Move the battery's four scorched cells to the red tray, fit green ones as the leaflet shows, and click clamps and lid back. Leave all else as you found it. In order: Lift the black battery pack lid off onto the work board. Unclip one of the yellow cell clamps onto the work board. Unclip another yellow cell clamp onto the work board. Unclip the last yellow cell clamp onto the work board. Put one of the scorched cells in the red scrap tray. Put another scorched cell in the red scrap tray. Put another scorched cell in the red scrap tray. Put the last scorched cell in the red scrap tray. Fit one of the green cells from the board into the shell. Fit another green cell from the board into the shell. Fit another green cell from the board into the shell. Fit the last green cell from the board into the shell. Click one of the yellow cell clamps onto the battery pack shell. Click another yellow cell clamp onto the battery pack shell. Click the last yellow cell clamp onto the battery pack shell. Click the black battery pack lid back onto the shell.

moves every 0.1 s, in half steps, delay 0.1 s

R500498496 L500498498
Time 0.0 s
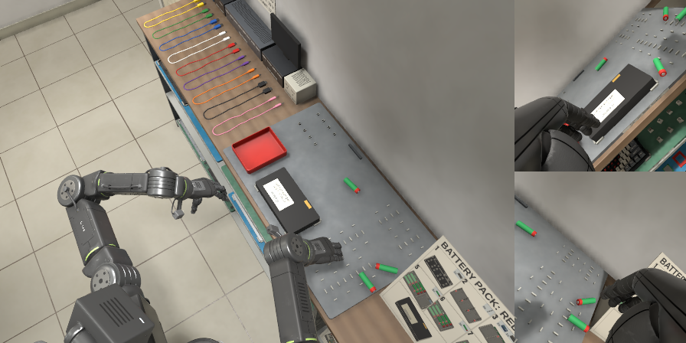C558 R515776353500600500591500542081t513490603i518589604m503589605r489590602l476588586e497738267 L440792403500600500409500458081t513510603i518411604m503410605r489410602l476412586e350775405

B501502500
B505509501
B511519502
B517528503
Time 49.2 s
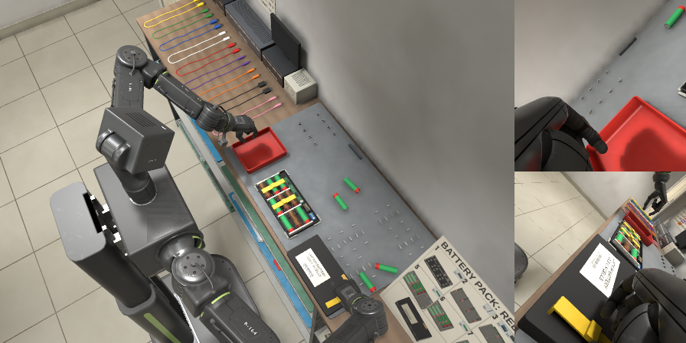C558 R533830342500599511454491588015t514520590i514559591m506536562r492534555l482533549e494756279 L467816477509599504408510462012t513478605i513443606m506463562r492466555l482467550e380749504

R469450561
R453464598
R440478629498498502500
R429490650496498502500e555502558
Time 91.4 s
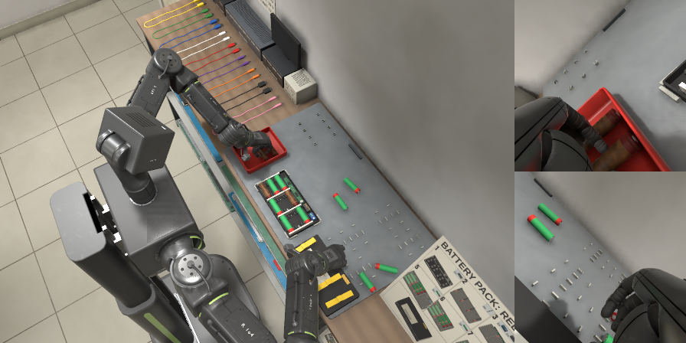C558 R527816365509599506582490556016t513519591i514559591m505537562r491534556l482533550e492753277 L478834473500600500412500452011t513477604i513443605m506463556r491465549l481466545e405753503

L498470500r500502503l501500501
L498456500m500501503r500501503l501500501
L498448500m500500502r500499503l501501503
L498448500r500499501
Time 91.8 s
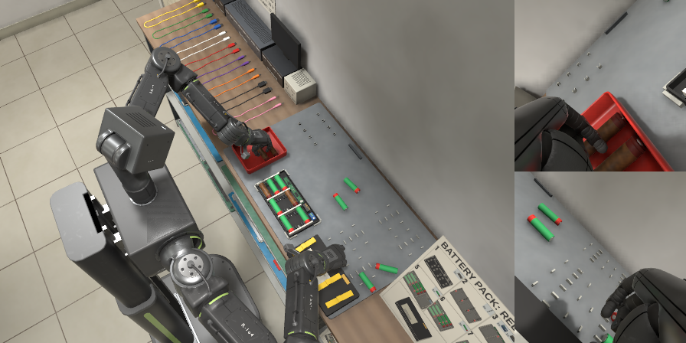C558 R527816365509599506582490556016t513519591i514559591m505537562r491534556l482533550e492753277 L478831473500600500412500452012t513478604i513443605m505463561r492467554l482467548e404752504

L498454500r500499501
L498470498
hold
hold
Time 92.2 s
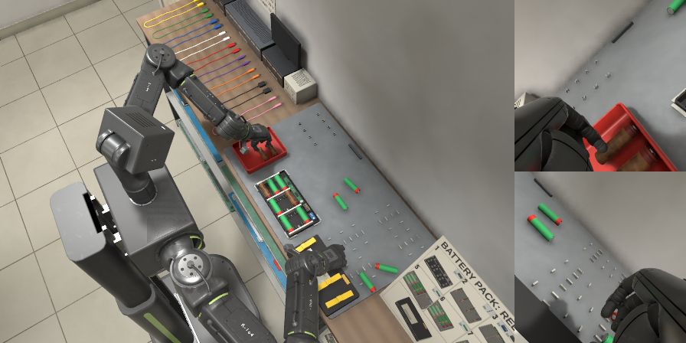C558 R527816365509599506582490556016t513519591i514559591m505537562r491534556l482533550e492753277 L478824473500600500412500452012t513478604i513443605m505463562r492466555l482467550e402749504

L498496500
hold
hold
hold
Lt499504501i499495501
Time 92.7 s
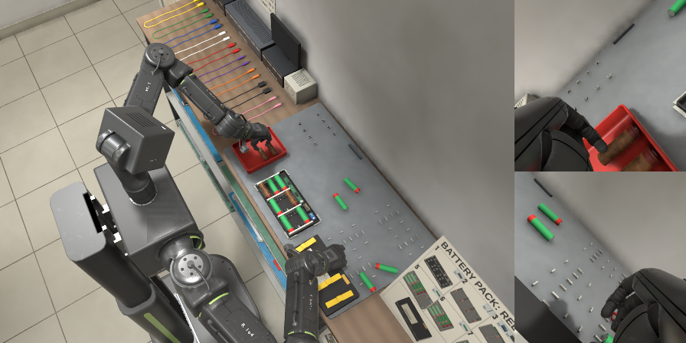C558 R527816365509599506582490556016t513519591i514559591m505537562r491534556l482533550e492753277 L478823473500600500412500452012t513478604i513443605m505463562r492466555l482467550e402749504

Lt500514502i499485502
Lt499525501i499475500
Lt500528498i500474497
Lt500521497i501482496
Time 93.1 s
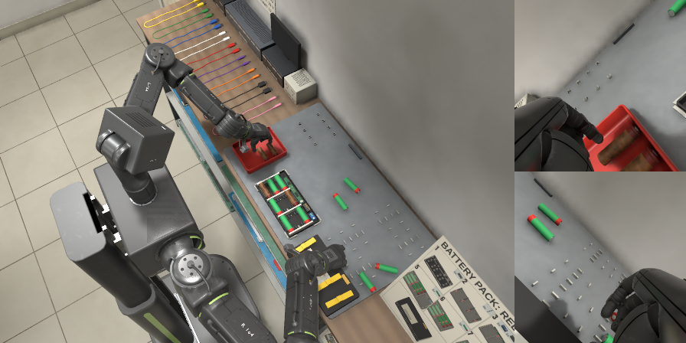C558 R527816365509599506582490556016t513519591i514559591m505537562r491534556l482533550e492753277 L478823473500600500412500452038t512495606i512424607m505463562r492466555l482467550e402749504

hold
hold
Li500499500
hold
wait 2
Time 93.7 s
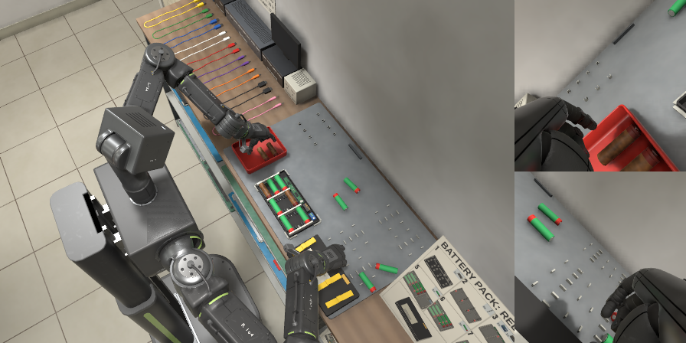C558 R527816365509599506582490556016t513519591i514559591m505537562r491534556l482533550e492753277 L478823473500600500412500452061t512510603i513411604m505463562r492466555l482467550e402749504

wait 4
L508500479502500498500t500492501i499508501
L521500458502500496500t501489498i500514494e548502492
L537500431504500494500t500486492i500516489e581504486
L547498410505500490500t500487487i501512487e602508472
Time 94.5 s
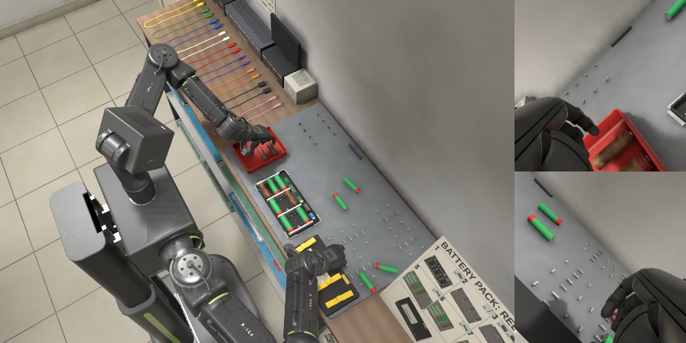C558 R527816365509599506582490556016t513519591i514559591m505537562r491534556l482533550e492753277 L480823470501600501412501452046t513502603i512423602m505463562r492466555l482467550e404749504

L558496389507500487500t500490489i501510492
L563496373507500485500t501489493i501510497e636520447
L568496362507500485500t501489497i501510499e657506422
L568498360507500485500t501490499i500505500e661484403
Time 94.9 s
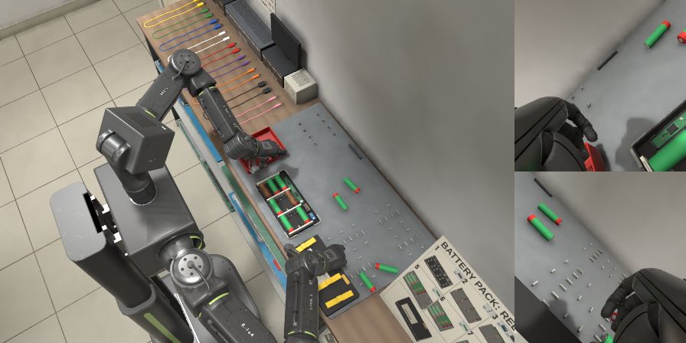C558 R527816365509599506582490556016t513519591i514559591m505537562r491534556l482533550e492753277 L489823453507600504413508452025t513488591i514436592m505463562r492466555l482467550e422751498

L564500369507500485500t501492500i501505500e652468388
L557508383505500488500t499502500i500501500e632464384
L542520415503500490500t499502499i500504498m500500498r500500499l500500499e597478400
L524532446t500503500i500502500m500501500r500500501l500499500e563494429
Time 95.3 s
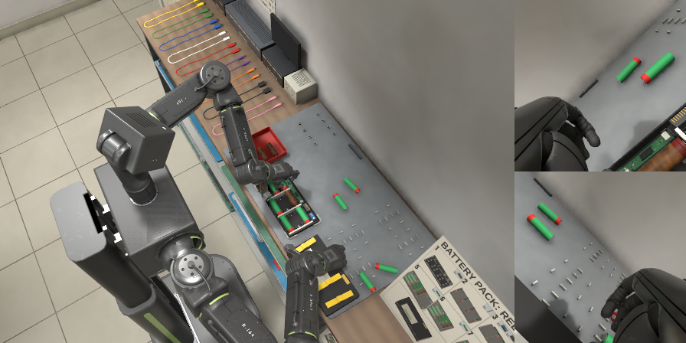C558 R527816365509599506582490556016t513519591i514559591m505537562r491534556l482533550e492753277 L499823433514599508414516452016t514481591i514442592m505463562r492466555l482467550e445748483

L510536473502500496500t501497500r500500501l500499500
L501532490t501496500m500500501r500500501l500500501
L500526496
L498520498i501503499r500500499l500501500
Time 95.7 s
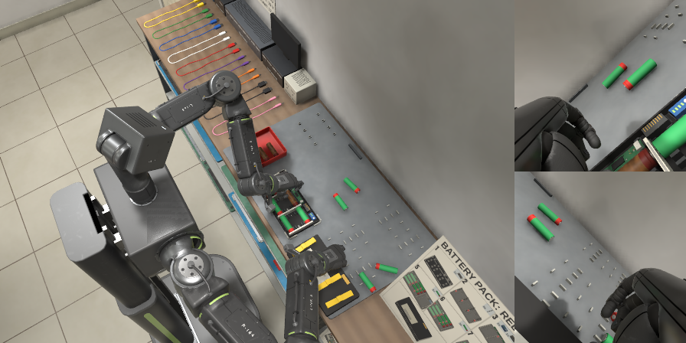C558 R527816365509599506582490556016t513519591i514559591m505537562r491534556l482533550e492753277 L502829428516598509414518452013t514480590i514443592m505464562r492466556l482467550e453748473

L498512500t500499500i500501500
Li500502500
Lt500499500i499499500
Li500499500
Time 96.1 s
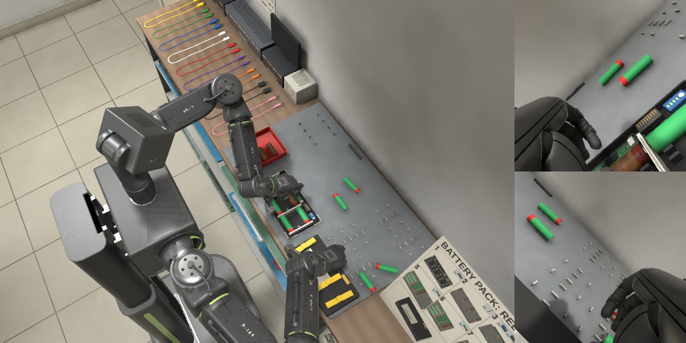C558 R527816365509599506582490556016t513519591i514559591m505537562r491534556l482533550e492753277 L502831428516598509414518452011t514478590i514445591m505463562r492466555l482468550e454750473

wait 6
L496514502
L496526500
L496538500
L498538500
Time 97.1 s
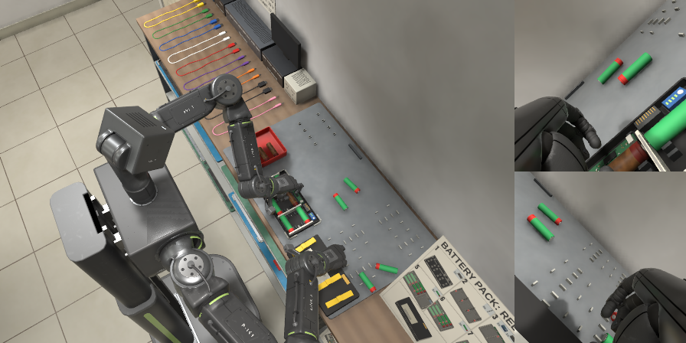C558 R527816365509599506582490556016t513519591i514559591m505537562r491534556l482533550e492753277 L502833428516598509414518452011t514477590i515444591m505463562r492466555l482468550e454751473

L498528500
L496516500
hold
hold
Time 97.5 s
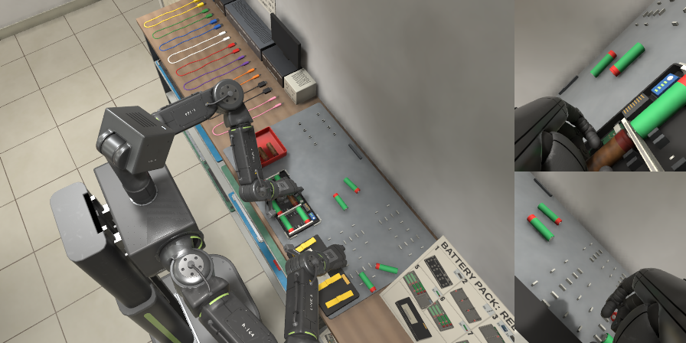C558 R527816365509599506582490556016t513519591i514559591m505537562r491534556l482533550e492753277 L502838428516598509414518452011t514477590i515444591m505463562r492466555l482468550e454755472

hold
Lt500498500i500503500
Lt500495500i500505500
L498500500
L498500500i500499500
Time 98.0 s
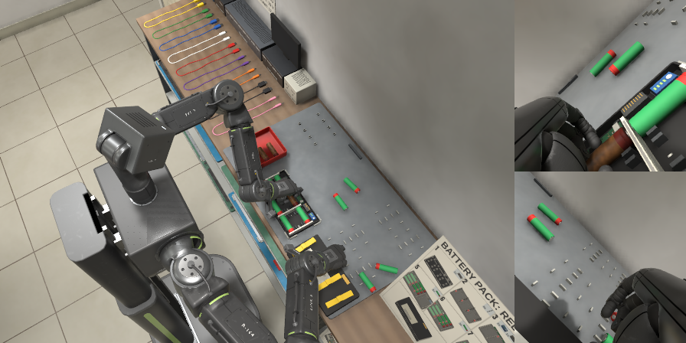C558 R527816365509599506582490556016t513519591i514559591m505537562r491534556l482533550e492753277 L502838428516598509414518452009t514476590i514445592m505463562r492466555l482468550e454755472

Lt500501500i500502499
Lt501498498i501505497m500500498r500500499l501499499
Lt501496497i502508496m500500497r500500497l501500498
hold
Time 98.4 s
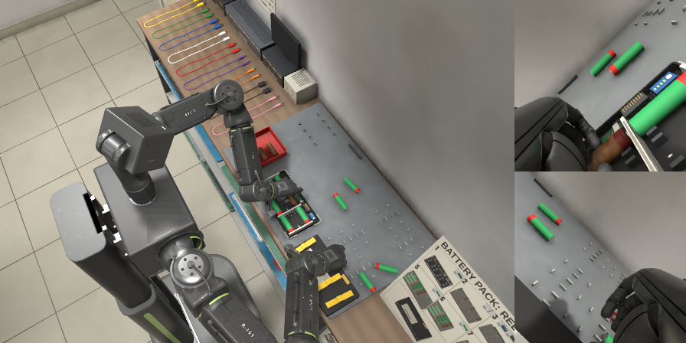C558 R527816365509599506582490556016t513519591i514559591m505537562r491534556l482533550e492753277 L502838428516598509414518452008t515474590i514445592m505463561r492466555l482467550e454756472

Lt500495498i501508497m500500497l501500498
Lm500500497r500500498l501500498
Lr500500498
Lm500500497r500500498l500500498
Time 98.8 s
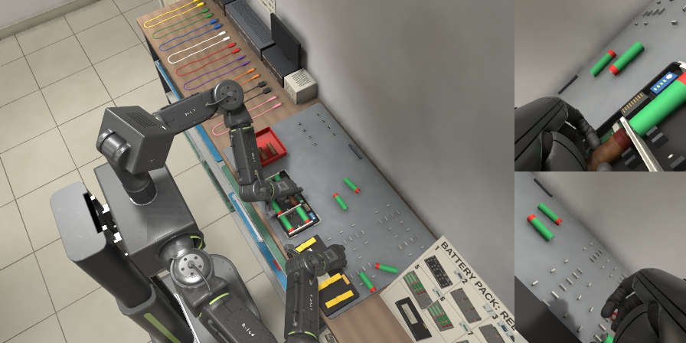C558 R527816365509599506582490556016t513519591i514559591m505537562r491534556l482533550e492753277 L502838428516598509414518452008t514474590i514445592m505463557r492466552l483467547e454756472

Lr500500498l500500498
Lm500500498r500500498
Lm500500498r500500498l500500498
Lr500499498l500499499
Lm500499498l500499499
Ll500499499
Lr499499499l500499499
hold
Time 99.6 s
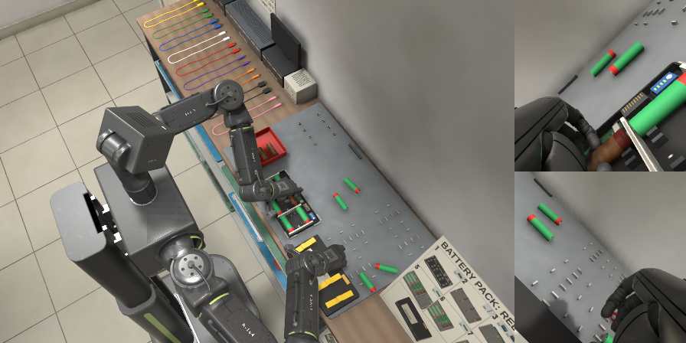C558 R527816365509599506582490556016t513519591i514559591m505537562r491534556l482533550e492753277 L502838428516598509414518452008t514474590i514445592m505462553r492465548l482466543e454756472

hold
Lr500499499l500499500
hold
hold
Lr500499500
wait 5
Lt501495499
hold
hold
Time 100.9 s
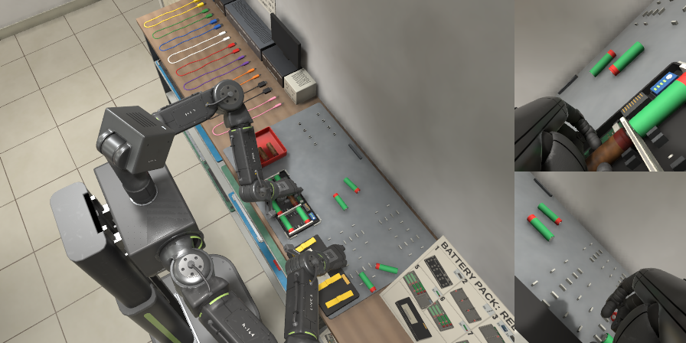C558 R527816365509599506582490556016t513519591i514559591m505537562r491534556l482533550e492753277 L502838428516598509414518452008t514474590i514445592m505462553r492464547l482465543e454756472

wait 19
Lt500496498
hold
hold
L496496500
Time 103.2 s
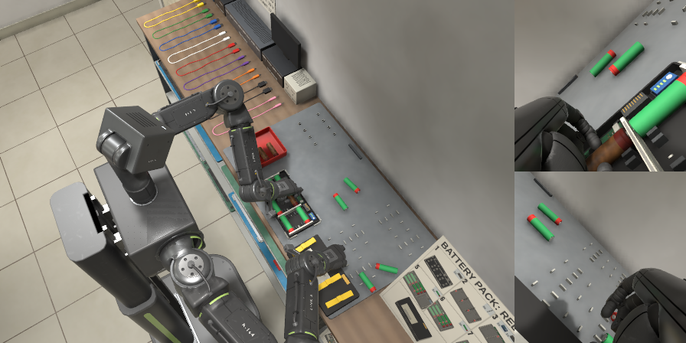C558 R527816365509599506582490556016t513519591i514559591m505537562r491534556l482533550e492753277 L502838428516598509414518452008t514474590i514445592m505462553r492464547l482465543e454756472

L496490500e502488500
L496474500e500480502
L496458500i502508496e498466506
L496448500i502508495e497462508
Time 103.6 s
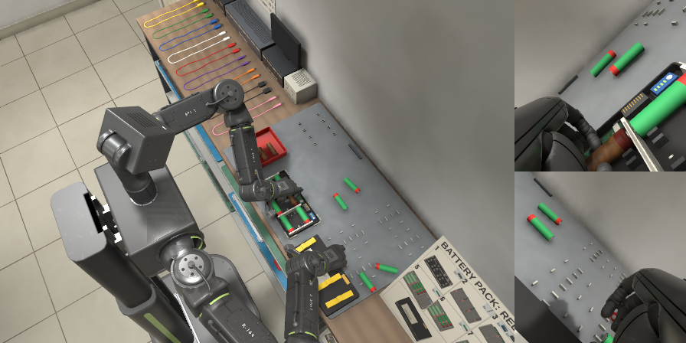C558 R527817365509599506582490556016t513519591i514559591m505537562r491534556l482533550e492753277 L502837428515598509414518453008t514474590i514445593m505462553r492464547l482465543e454754472

L496452500t500494498i501507497
L500464502t501493498i501506497
hold
hold
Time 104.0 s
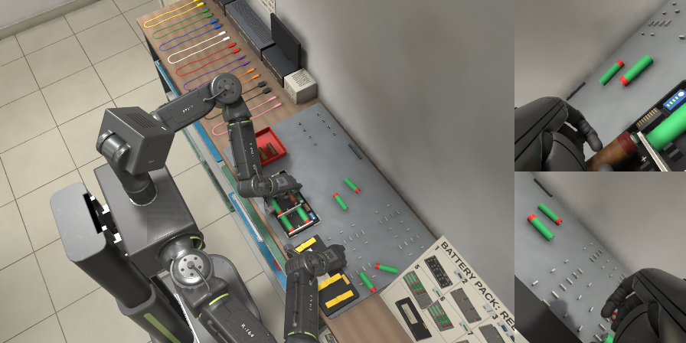C558 R527816365509599506582490556016t513519591i514559591m505537562r491534556l482533550e492753277 L501830428516598509414518452007t514475591i515448591m505462553r492464547l482465543e454749473

hold
L496498500
hold
L496498502
L489490511e496478504
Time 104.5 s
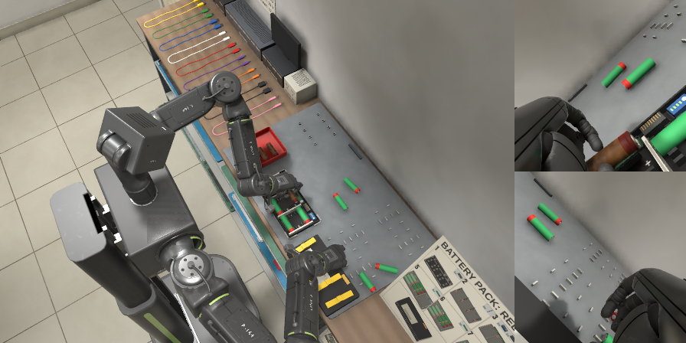C558 R527816365509599506582490556016t513519591i514559591m505537562r491534556l482533550e492753277 L501829428516598509414518452007t515475591i516448591m505462553r492464547l482465543e453748473

L478482526498500502500e489458511
L460480549496500504500e470448532
L443484575495500508500t501493496i500505498e442460561
L423492598495500510500
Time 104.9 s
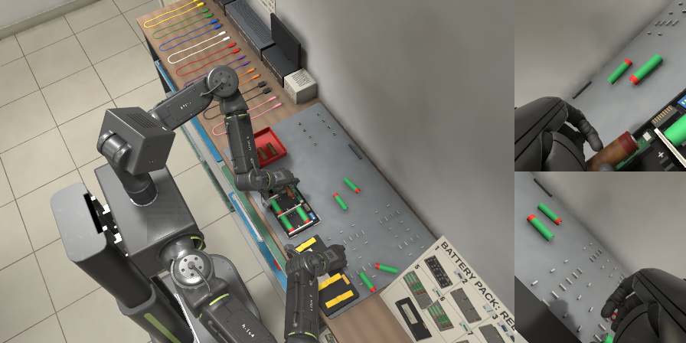C558 R527816365509599506582490556016t513519591i514559591m505537562r491534556l482533550e492754277 L498827433515599508414517452007t515475591i516448591m505462553r492464547l482465543e452744475

L410496615493500513500
L403498624493500515500e356494607
L401500626491500515500e324518608
L403506622491500515500e303540597
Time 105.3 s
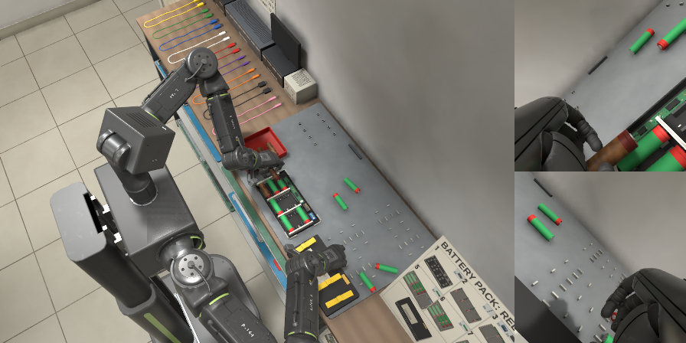C558 R527816365509599506582490556016t513519591i514559591m505537562r491534556l482533550e492753277 L485826450508600504413509452007t515474590i515448592m505462553r492464547l482465543e436740490

L410516611493500513500e309556573
Re502502504 L428536588495500510500e347564544
L450552560e395570522
L473558534e444566506
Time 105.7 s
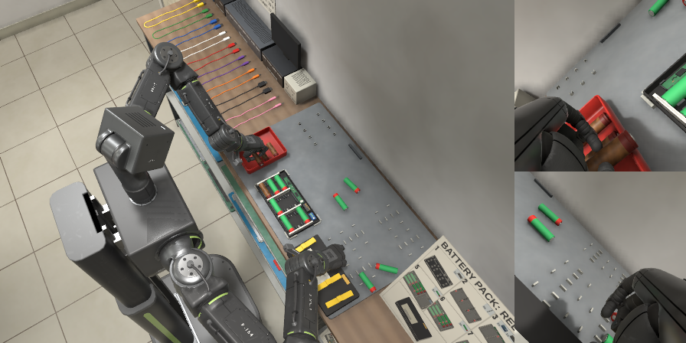C558 R527816365509599506582490556016t513519591i514559591m505537562r491534556l482533550e492753277 L472829466501600500412501452007t515474590i515448592m505462553r492464547l482465543e408747503

L487554515e474558500
L494536506
L498520500
hold
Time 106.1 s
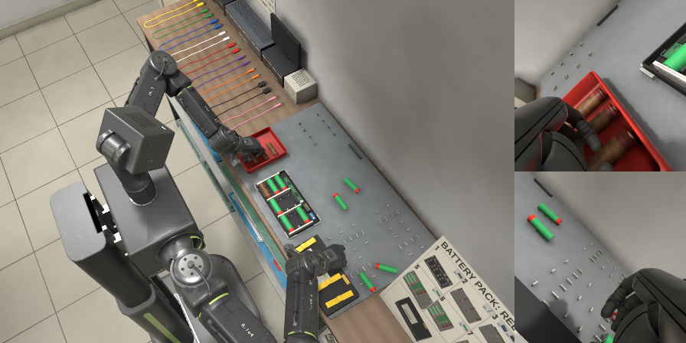C558 R527816365509599506582490556016t513519591i514559591m505537562r491534556l482533550e492754277 L470837469500600500412500452007t515474590i515448591m505462553r492464547l482465543e400756504

hold
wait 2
Ri500500501
Rt501498503i499503505
Rt501491511i498512512
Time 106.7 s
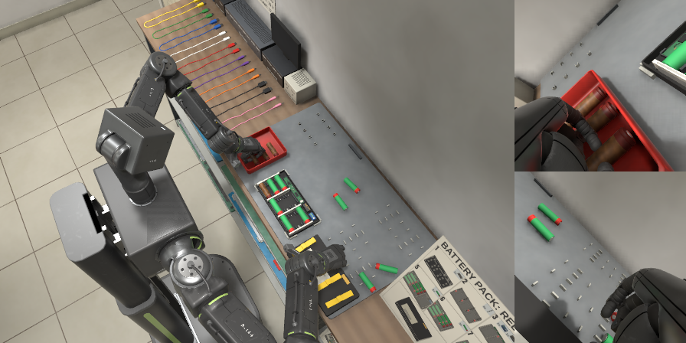C558 R527816365509599506582490556016t514519591i514559592m505537562r491534556l482533550e492754277 L470837469500600500412500452007t515474590i515448591m505462553r492464547l482465543e400757504

Rt500479513i498523512
Rt500475510i500523508
Rt500479503i501518501
Rt499489500i501508499
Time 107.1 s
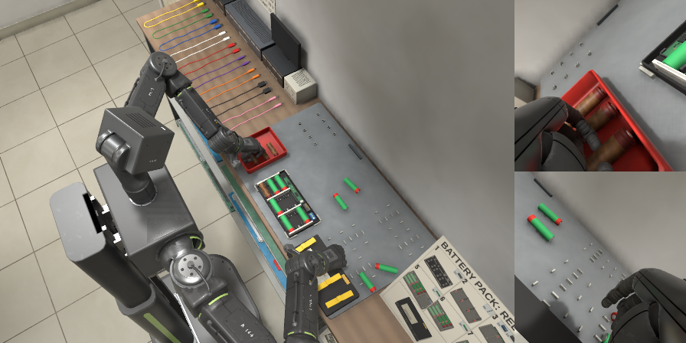C558 R527816365509599506582490556051t514497605i512584605m505537562r491534556l482533550e492754277 L470837469500600500412500452007t515474590i515448591m505462553r492464547l482465543e400757504

Rt498495499
hold
L498500500
hold
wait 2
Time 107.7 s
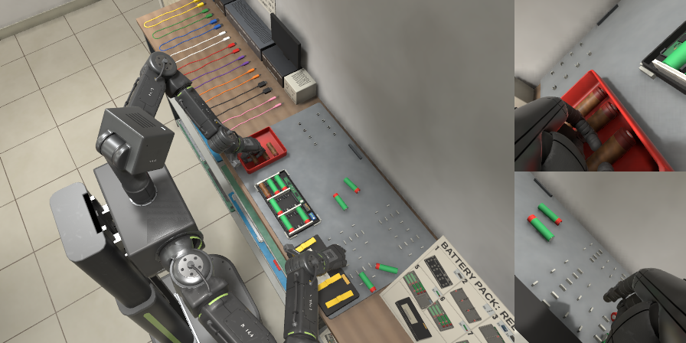C558 R527816365509599506582490556061t512489603i513589604m505537562r491534556l482533550e492754277 L470837469500600500412500452007t515474590i515448591m505462553r492464547l482465543e400757504

L498498500
hold
hold
hold
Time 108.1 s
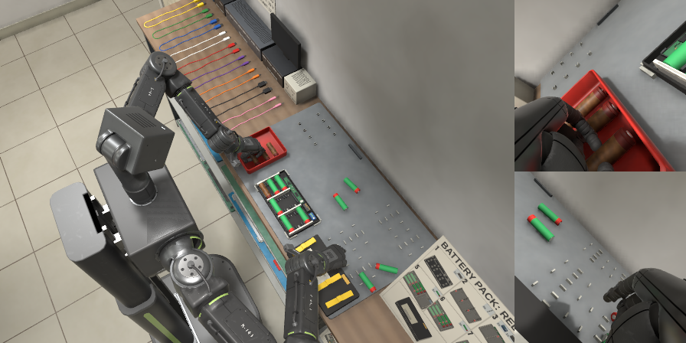C558 R527816365509599506582490556061t512489603i513589604m505537562r491534556l482533550e492754277 L470837470500600500412500452007t515474590i515448591m505462553r492464547l482465543e400757504

R496498504t500502501 Lt500493498
R484500523t500508501i500494501 Lt500497499i501503499
R470504550498502502500t500513501i500489501 Lt500501500i500500499
R452506582t500512500i500489501 Li500499500
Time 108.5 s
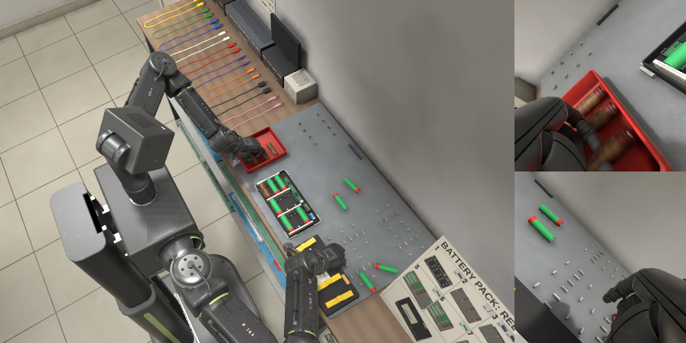C558 R526816366509599506582490556054t512494604i513585605m505537562r491534556l482533550e493754278 L470837469500600500412500452007t515474590i515448591m505462553r492464547l482465543e400757504

R440508607498504504500t500511500i500488500 L498498500t500502500i500498500
R429508626498504504500t500512500i500487500e593528639 L498486500t500503500i500497500
R422510638498506504500t500514500i500487500e591532668 L498468498t500503500i500497500
R417510643496506504500t500512500i500488500e585516688 L498448500t500502500i499497500m500500501r500501501l500501501
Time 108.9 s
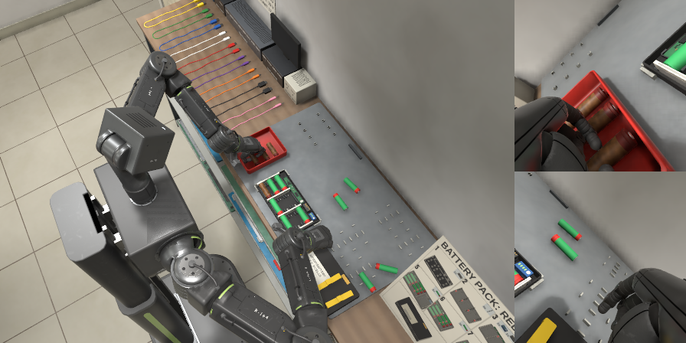C558 R517818383506600504584492554031t512509605i513569605m505537562r491534556l482533550e504757292 L470836470500600500412500452010t515477590i515445591m505462553r492464547l482465543e400757504

R415510645t500510500i500488500e568492711 L494432504m500501505r500500503l500500502
R413510645496504504500t500507500i500493500e549458727 L488418521502502498500t499500500m500502506r500502505l500501503
R413510645496504504500t500504500i500495500e524436735 L477412540502508496500m500501506r500501503l501502505
R415510643496506504500t500503500i500497500 L469422561505512490500m500500505r500502504
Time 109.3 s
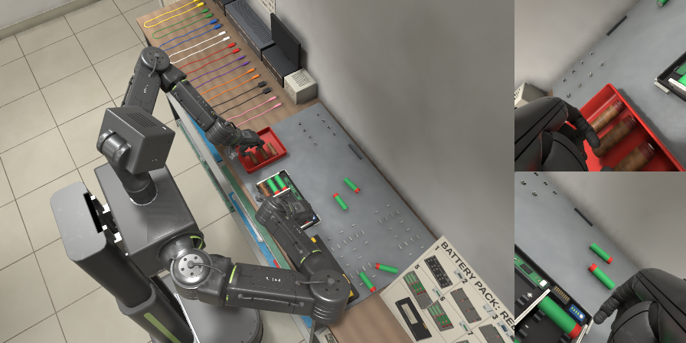C558 R505820405504600502585496552014t512521605i513557605m505537562r491534556l482533550e516758322 L469826471501600501412501452012t515478590i514443591m505464558r492465551l481465545e396753504

R414508641498506504500t500501500 L463438569507516485500l500500502
R420510634498504504500t501509498i501490498m500500499r500500499l500500499e445420703 L467464561507516485500r500501503l500500502
R427512624498504504500t500501500i500498500m500500501r501500500l500499500e433426680 L473484546505514490500m500500501
R445518596t501510497i501491497m500500499r500500499l500500499e438452637 L484496527504508494500m500500501
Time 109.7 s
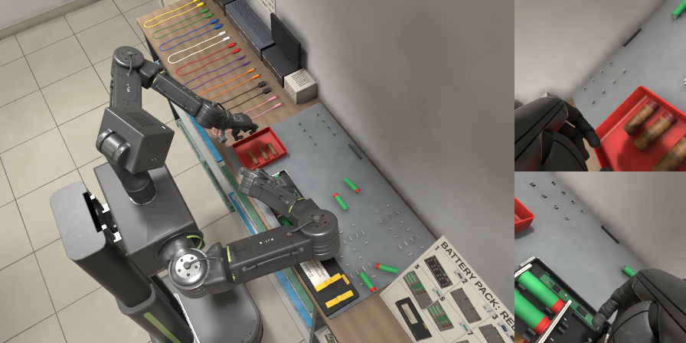C558 R492822428501600500587499550006t513525604i513552605m505537562r491534555l482533550e515749356 L464817481507600503409508460012t514478590i514443591m505464561r492467554l482467549e378750503

R461524567t499498501i499504501m500500501r500500501l501500500e455494588 Lr500500501
R479528536e472514550
R489528515
R494522504
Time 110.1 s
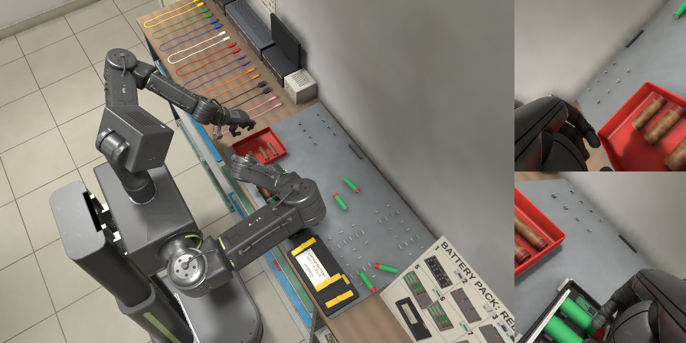C558 R486826439501600499588500548006t512526604i513553605m505537563r492534556l482533550e507744375 L463817484509599504408510462012t514478590i514443591m505464562r492467555l482467550e372751502

R496518500t500499500
hold
hold
hold
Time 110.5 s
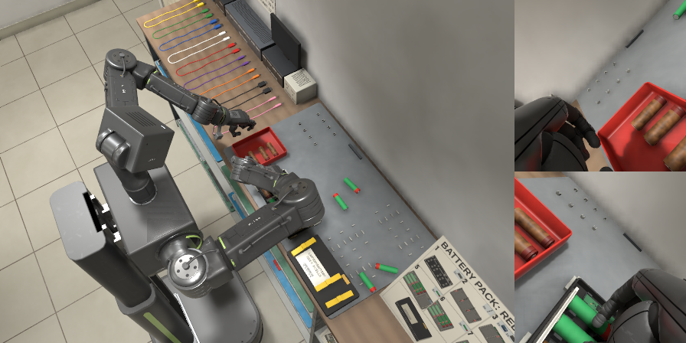C558 R486829439500600500587500548008t512524605i513554605m505537563r492534556l483533550e506746376 L463817484509599504408510462012t514478590i514443591m505464562r492467555l482467550e372751502

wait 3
R502498496 L500498496
R502498494 L502498496
hold
L502498496
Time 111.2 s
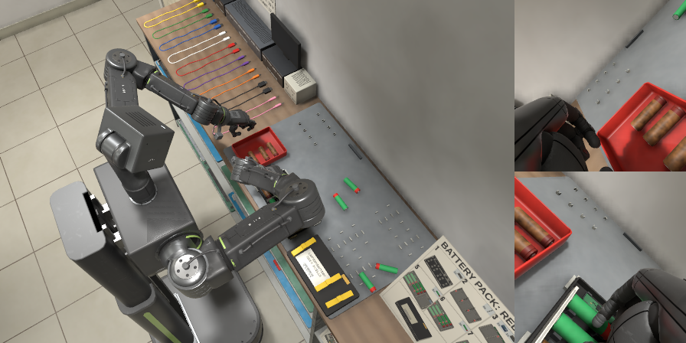C558 R486829439500600500587500549008t512524605i513554605m505537563r492534556l483533550e506746376 L463817484509599504408510462012t514478590i514443591m505464562r492467555l482467550e372751502

hold
hold
R500512498
R502526498500502500500
R502538498
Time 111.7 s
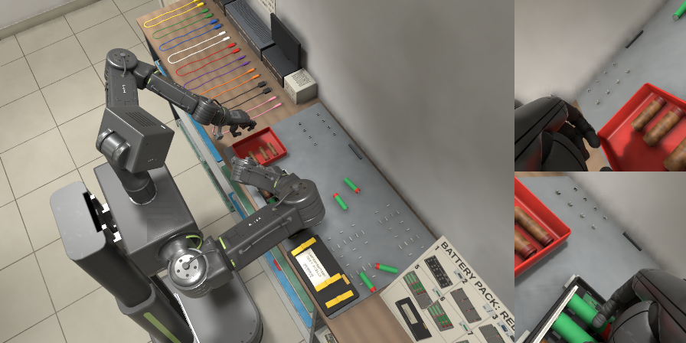C558 R486829439500600500587500549008t512524605i513554605m505537563r492534556l483533550e506747376 L463817484509599504408510462012t514478590i514443591m505464562r492467555l482467550e372751502

R502538498
R500528498
hold
hold
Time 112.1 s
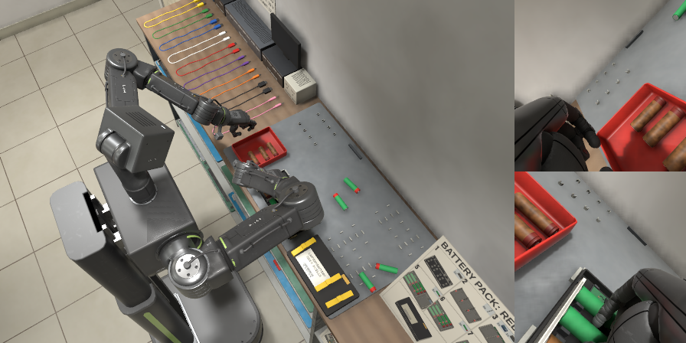C558 R487835439500600500588500548008t512525604i513554605m505537563r492534556l483533550e506751376 L463817484509599504408510462012t514478590i514443591m505464562r492467555l482467550e372751502

R498504496500500502500
hold
Rt501498500i500502500
Rt500501500i500499500
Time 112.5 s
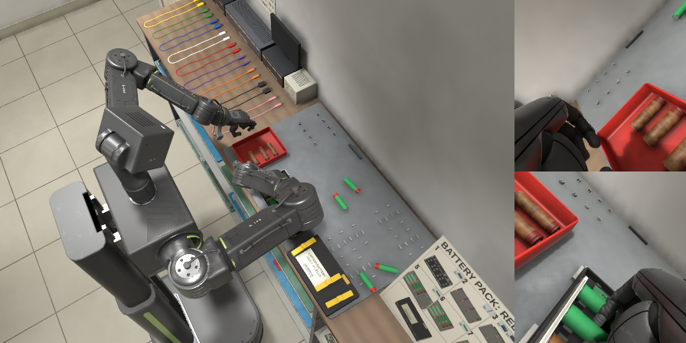C558 R486835439500600500588500548007t512526604i513553605m505537563r492534556l483533550e506751376 L463817484509599504408510462012t514478590i514443591m505464562r492467555l482467550e372751502

Rt501505499i501494499m500500499r500500499
Rt501510498i502489497m500500497r500500497l500500498
Rt501511497i502488496
R500500498t501511497i502488496m500500497
Rm500500497r500500498l500500498
Rr500500498
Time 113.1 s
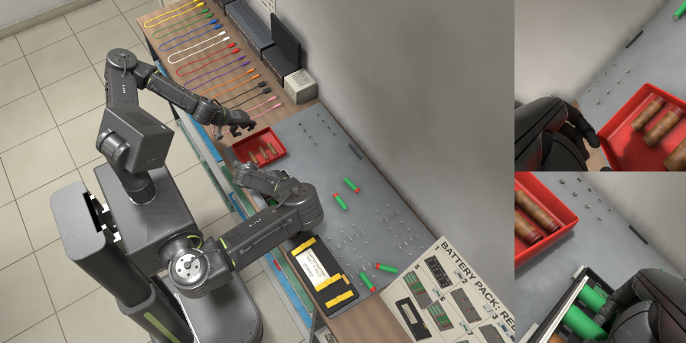C558 R487835439500600500588500548005t512527604i513552605m505537560r492534553l482533548e506751376 L463817484509599504408510462012t514478590i514443591m505464562r492467555l482467550e372751502

R498502496
Rm500500497r500500498l501501498
R498498496
R498490498
R498474498m500500498r500500498l500500498e502480500
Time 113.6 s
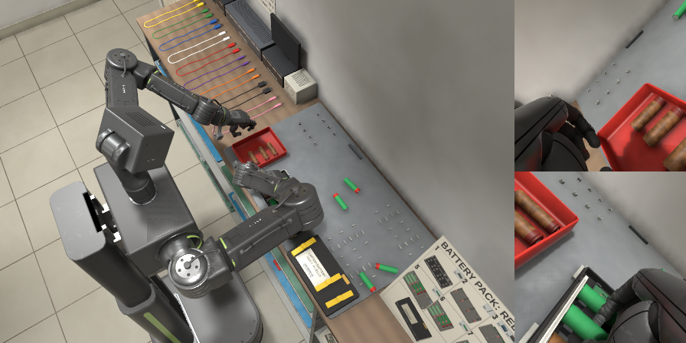C558 R486835439500600500588500548006t512527604i513552605m505537556r492534551l483534545e506751376 L463817484509599504408510462012t514478590i514443591m505464562r492467555l482467550e372751502

R498458498e502470496
R500450498e504462494
R500452498t501512496m500501498r500501499l500501499
R500464498
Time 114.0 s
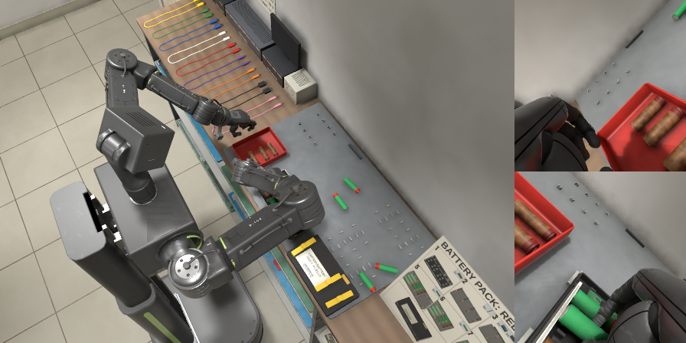C558 R486831439500600500588500548006t512526604i513552605m505537554r492534549l482534543e506748376 L463817484509599504408510462012t514478590i514443591m505464562r492467555l482467550e372751502

hold
hold
Rt502511497r499501499
hold
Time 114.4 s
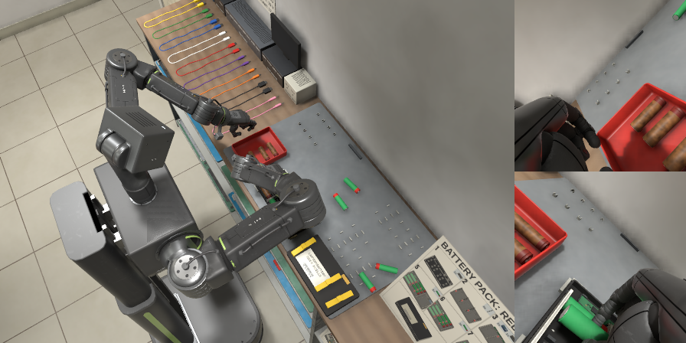C558 R486826439500600500588501548006t512527604i513552605m505538552r492535548l482535543e506745375 L463817484509599504408510462012t514478590i514443591m505464562r492467555l482467550e372751502

hold
R501480492 Lt500499500i500501500
R507464481e503458488 L500498494t501496499i501504499m500500498r500499499l500500499
R523454456502498498500e510434467 L506500475498500504500t500499500i500501500m500499500r500499500l501500500
